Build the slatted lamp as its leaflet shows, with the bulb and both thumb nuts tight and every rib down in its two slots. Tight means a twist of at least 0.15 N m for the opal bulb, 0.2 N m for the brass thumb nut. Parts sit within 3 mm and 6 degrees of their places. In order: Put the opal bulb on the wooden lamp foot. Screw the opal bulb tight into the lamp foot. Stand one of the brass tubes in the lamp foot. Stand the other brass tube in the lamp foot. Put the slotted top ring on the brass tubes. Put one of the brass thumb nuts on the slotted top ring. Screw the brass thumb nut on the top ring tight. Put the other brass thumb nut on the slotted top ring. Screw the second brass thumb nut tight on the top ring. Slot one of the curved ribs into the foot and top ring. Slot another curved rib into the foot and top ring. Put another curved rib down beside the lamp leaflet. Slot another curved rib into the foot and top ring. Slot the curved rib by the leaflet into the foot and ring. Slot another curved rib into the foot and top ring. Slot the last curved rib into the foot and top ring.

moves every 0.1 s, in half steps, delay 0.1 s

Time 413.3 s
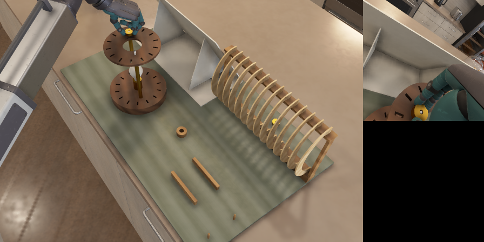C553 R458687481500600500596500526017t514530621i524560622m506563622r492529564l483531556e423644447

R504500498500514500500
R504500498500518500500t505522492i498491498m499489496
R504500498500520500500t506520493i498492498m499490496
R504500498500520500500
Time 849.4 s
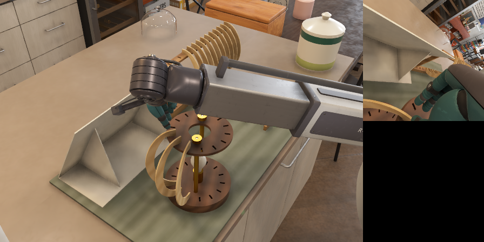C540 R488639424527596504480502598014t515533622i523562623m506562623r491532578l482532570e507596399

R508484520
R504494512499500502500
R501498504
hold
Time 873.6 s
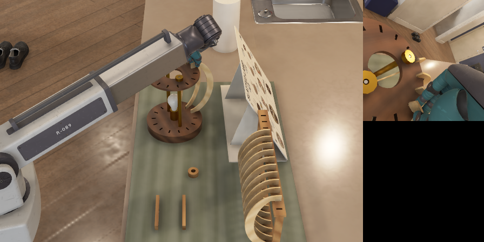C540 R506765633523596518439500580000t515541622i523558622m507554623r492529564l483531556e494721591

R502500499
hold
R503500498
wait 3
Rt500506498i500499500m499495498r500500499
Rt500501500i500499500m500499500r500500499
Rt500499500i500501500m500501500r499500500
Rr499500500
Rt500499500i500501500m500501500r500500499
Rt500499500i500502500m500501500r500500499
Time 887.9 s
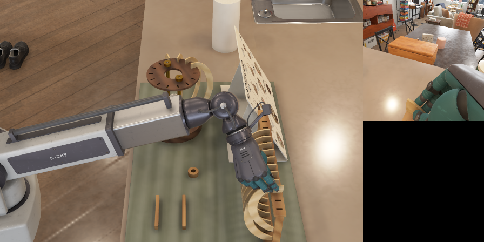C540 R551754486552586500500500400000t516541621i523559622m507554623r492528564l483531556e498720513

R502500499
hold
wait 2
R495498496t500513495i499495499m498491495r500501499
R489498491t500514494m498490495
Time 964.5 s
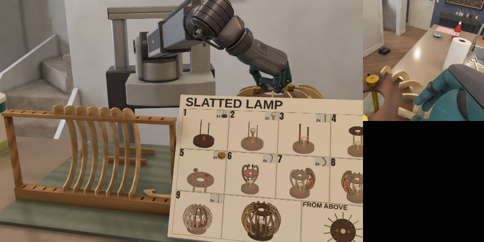C519 R546554485515588544595499468014t515533622i524562623m507562623r491531578l482532570e505516493

R448480500509532518500
R449484501509534518500
R450488500507534516500
R452492501508534515500t500502500i500498500m500499500
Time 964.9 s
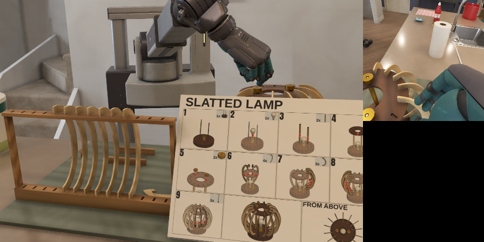C519 R535550485516587546582515444014t515533622i524562623m507562623r491531578l482532570e498510499

R450492500508534515500t501507498i500496499m499496499r500499498l501500499
R449492498508534515500t500502500i500499500m500499500r500500499l500500501
R452494498507534514500t500505498i500498499m500497499r500500498l501500500
R453496499507536514500t501507497i499496499m500496498r500499496l501499497
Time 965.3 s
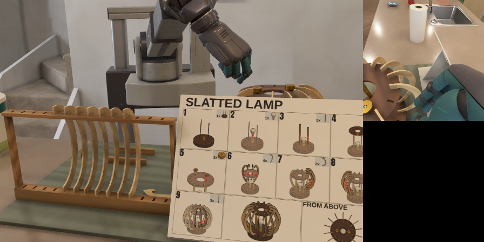C519 R526549486518586547566525429007t515537621i524560622m506560623r491531578l482532570e492507504

R453496499507536514500t500498500i500501500m500500501r500500501l500500501
R453496499504534514500t500495502i500502501m500502501r500500501
R453498499502534513500
R452500501504536511500
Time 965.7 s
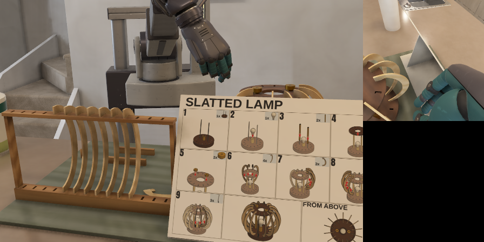C519 R517548486522586546543533416008t515537621i524560622m506559623r492531578l482532570e487505509

R452498501504538511500
R452496501504536511500
R451496503502536510500
R449498504501538508500
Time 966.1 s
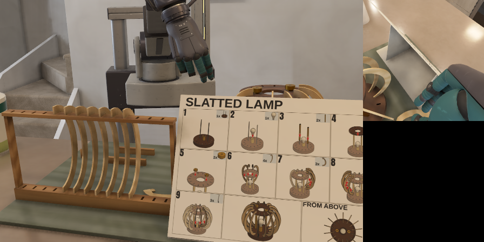C519 R507548486528587541516538409010t515535622i524560622m506560623r492531578l482532570e483503515

R449500501501538508500
R450500500501536508500
R450500500499536510500
R451500503498538509500
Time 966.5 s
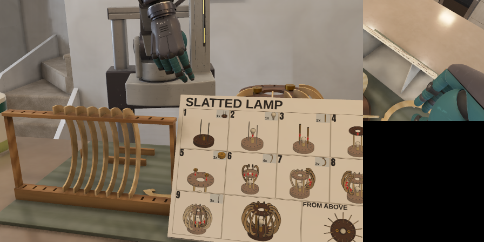C519 R497548486533588533488538408010t515535622i524560622m506560623r492531578l482532570e478502520

R451500503498538509500
R451500503496538507500
R452500501496538507500
R452500501496538507500
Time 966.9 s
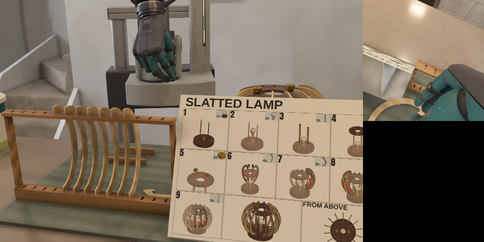C519 R486548487536591520458535416010t515535622i524560622m506560623r492531578l482532570e475502525

R452500501495536506500
R451502503495536506500
R451502503494538508500
R451502503492538506500
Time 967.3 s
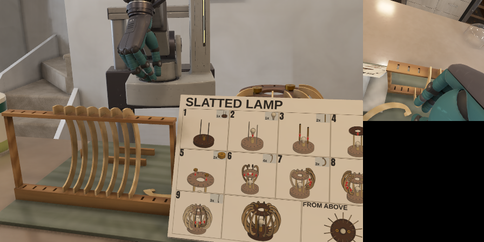C519 R476548487536593506435529429010t515535622i524560622m506560623r492531578l482532570e473503529

R452502504492536506500
R451502505492536506500
R451502503489538507500
R449502501489538507500
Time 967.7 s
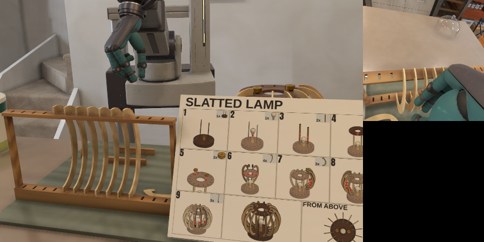C519 R467548488532594493420523445010t515535622i524560622m506560623r492531578l482532570e471505533

R449502501489536507500
R449502501489536507500
R450502500488536508500
R450504500486534507500
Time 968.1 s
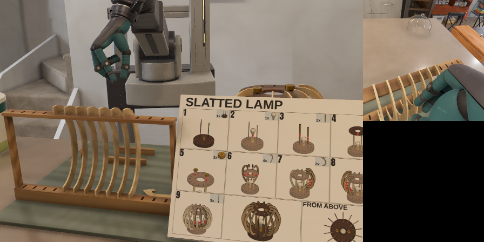C519 R454548488523594475406515470010t515535622i524560622m506560623r492531578l482532570e469507535

R449506501486534507500
R446508501485536508500
R448510500485536508500
R449512498484534510500
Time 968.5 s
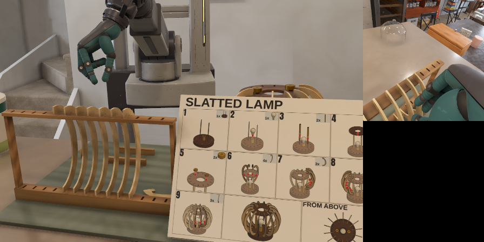C519 R443550488510592461401508493010t515535622i523560622m506560623r492531578l482532570e467511536

R447514497484534510500
R457512498485526508500
R479506497
R493502499499504502500
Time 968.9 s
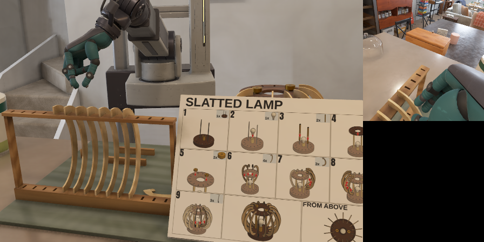C519 R435552487498588452401503510010t515535622i524560622m506560623r492531578l482532570e465516535

R498500499
hold
R485506495496506502500
R462518492488518505500
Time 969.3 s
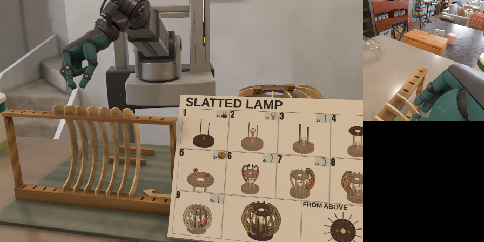C519 R434552487497588452401503511010t515535622i523560622m506560623r492531578l482532570e465517535

R455530485486524507500
R465536476489518507500
R482534474495508503500
R493526481
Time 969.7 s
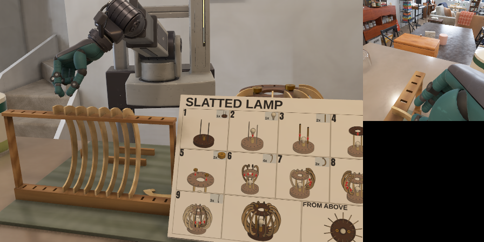C519 R426558484487583446403500524010t515535622i523560622m506560623r492531578l482532570e463525530

R498514490
hold
hold
R498500499
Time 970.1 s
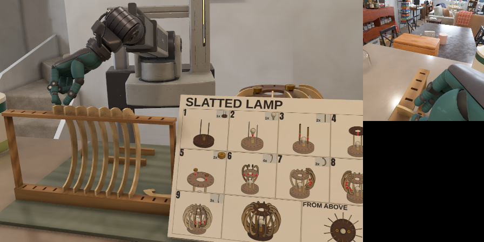C519 R426560482486583446403500524010t515535622i523560622m506560623r492531578l482532570e462526529

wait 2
R500502497
R500504494
R498508493
R498510493
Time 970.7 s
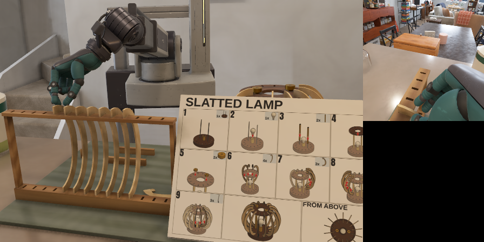C519 R426561481486583446403500524010t515535622i523560622m506560623r492531578l482532570e462527529

R498510493
R498510493
R498508493
R498506493
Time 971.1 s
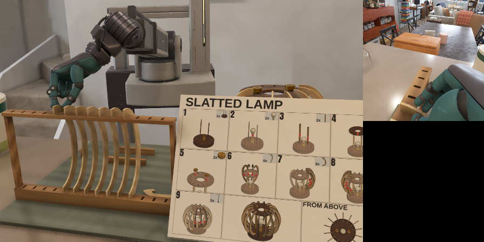C519 R426563480486583446403500524010t515535622i523560622m506560623r492531578l482532570e462528528

R498504496
hold
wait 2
Rt500503500i500497499m500497500
Rt500506498i500498499m500498499r500500499l501500500
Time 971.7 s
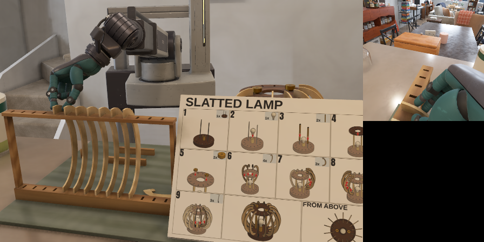C519 R426563480486583446403500524007t515536622i523559622m506559623r492531578l482532570e462529527

Rt500502500i501500500m500499500r499500500l501501500
Ri500501500m500499500
Ri500501501
hold
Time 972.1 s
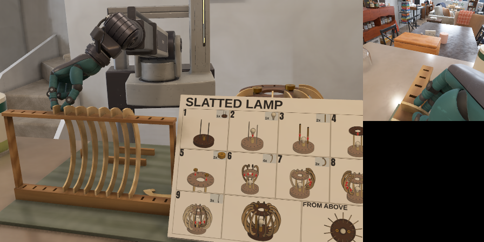C519 R426563480486583446403500524006t515537622i524559622m506557623r491531579l482532570e462529527

Rr501500499
Ri500498500
hold
hold
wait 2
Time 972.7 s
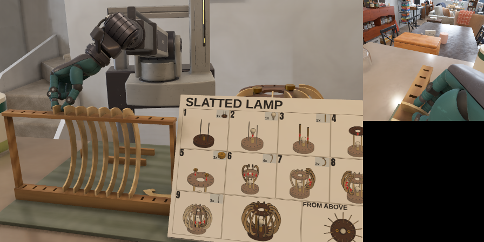C519 R426563480486583446403500524005t515537622i524558622m506557623r492532578l482533570e462529527

Rt500504500i500497499m500497500
Rt500505500i500495499m500495500
Rt500505500i500496499m500495500
R500502497t500503498i500501500m500499499
Rt500507497i499500500m499498498r500499498l500500499
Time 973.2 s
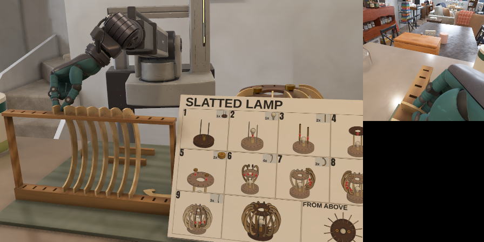C519 R426563480486583446403500524001t515539623i524555621m507555624r492532578l482533570e462529527

Rt501512495i499497499m499495497r500499496l501499496
Rt501512495i499495499m499494497
Rt501512495i499495498m500493497r500499496l502499496
Rr500499496l501499496
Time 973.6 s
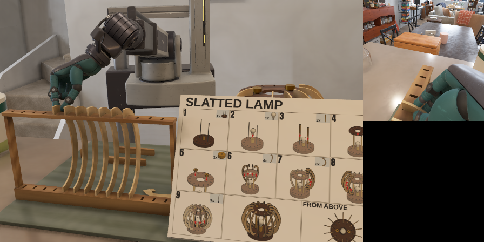C519 R426563479486583446403500524000t515541622i524556621m506555623r492531575l483532566e462529527

Rr500499496
Rr500499496l501499496
Ri499495499r500499496l501500496
hold
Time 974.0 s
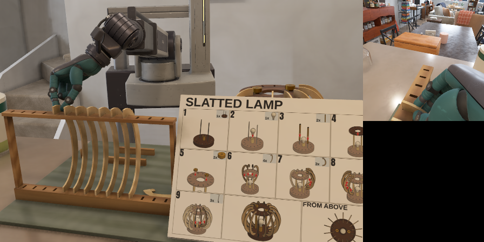C519 R426564479486583446403500524000t515541622i524556621m507555623r492529570l484530561e462529527

R498498499r500499496l500500497
R498496499r500499496
R498494499
R498492499r500500497l500501499
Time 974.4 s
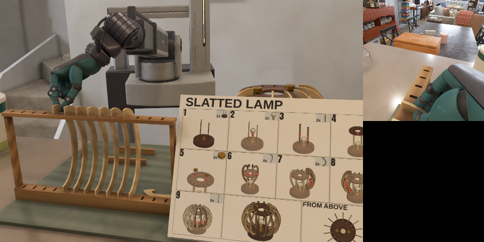C519 R426563479486583446403500524000t515540622i523555621m507555623r492528566l483530558e462528527

R498490499
R498488499
R500490500r500501498
hold
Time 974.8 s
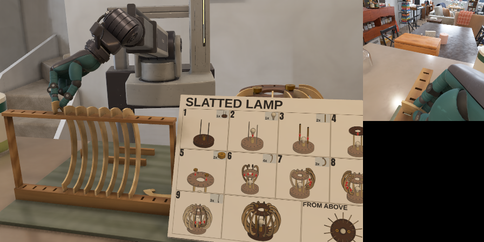C519 R426561480486583446403500524000t515540622i523555621m507555623r492528565l483531557e462526527

hold
hold
R498492499
R498482499
R498474499
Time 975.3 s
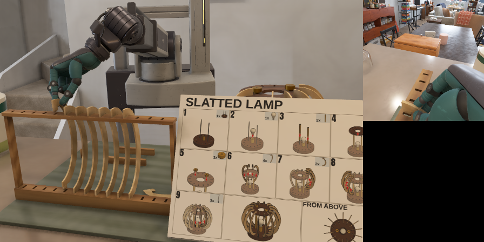C519 R426559480486583446403500524000t515540622i523555621m507555623r492529564l483531557e462525527

R498472499
R498474499
R498480499
R498490499
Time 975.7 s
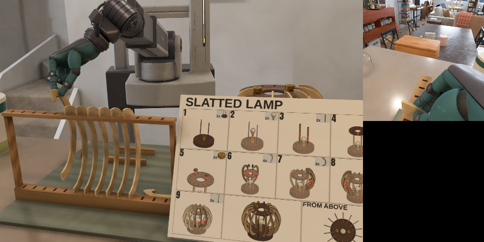C519 R426553480486583446403500524000t515540622i523555621m507555623r492529564l483531557e462520527

hold
hold
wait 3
R503498505
R505496515
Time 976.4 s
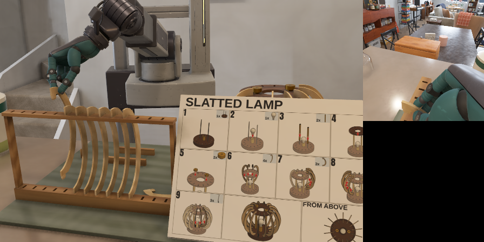C519 R426553481486583446403500524000t515540622i523555621m507555623r492529564l483531557e462520527

R508494531
R509492545
R512490557502496501500
R511494562503492505500
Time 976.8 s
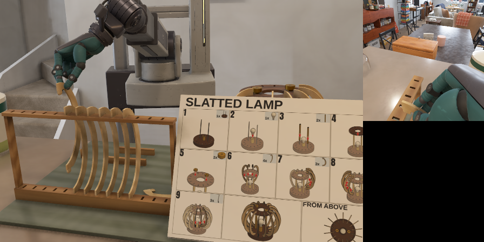C519 R428551489487583445403500523000t515540622i523555621m507555623r492529564l483531557e464519537

R506500558506482508500
R503506549506474508500
R503508539506468505500
R509508529506466502500
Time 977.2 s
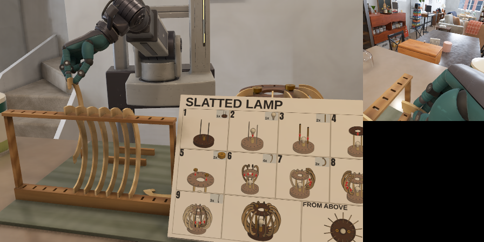C519 R430552501493585447400494503000t515540622i523555621m507555623r492529564l483531557e464521552

R517506517506466500500
R522506508505466497500
R527504499507468495500
R531502495505466494500
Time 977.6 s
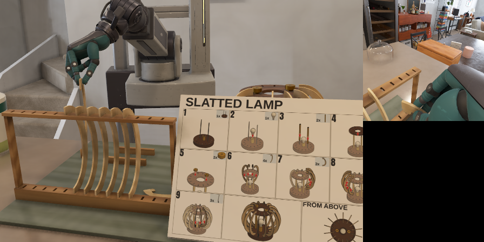C519 R435553503505586450402495482000t515540622i523555621m507555623r492529564l483531557e462521559

R535502490502466494500
R536500489501466493500
R537500487502466494500
R540502487502466494500
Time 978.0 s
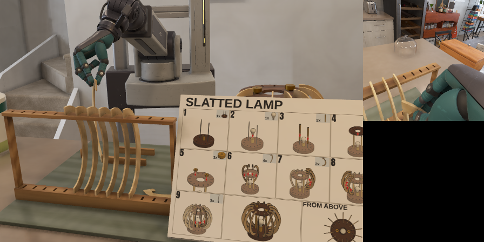C519 R443553501520587455409500458000t515540622i523555621m507555623r492529564l483531557e460520561

R541502485500466494500
R544500485497464495500
R546500484495466496500
R547502485497466497500t502511496m499493497
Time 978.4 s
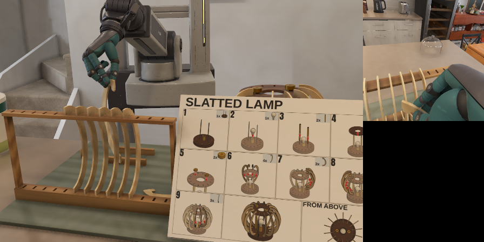C519 R453553498533586460422501437000t515540622i523555621m507555623r492529564l483531557e460520561

R550502485497464497500
R551500483497464497500
R554500480497466497500
R557502480498466496500
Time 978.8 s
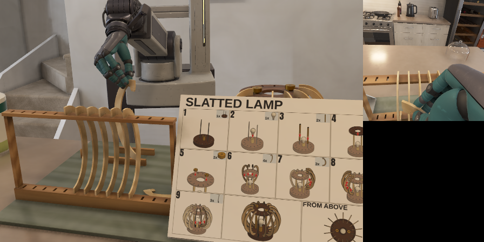C519 R465553495543585468440500420000t515540622i523555621m506554623r492529564l483531557e460521559

R555500481500466497500
R555498481498464499500
R555496479498466499500
R556498477498466499500
